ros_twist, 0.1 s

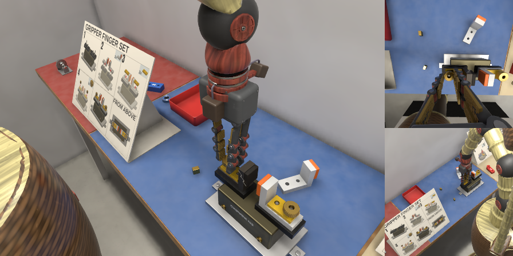R 427 -254 144, 0 0 -100, -21 -98 0, 26. Camera 100 -436 554, 58 47 -66, 57 -82 -9

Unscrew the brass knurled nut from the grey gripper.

twist: {linear: {x: -0.002, y: -0.004, z: 0.000}, angular: {x: 0.00, y: 0.00, z: 2.11}}
gripper: {position: 0.014}
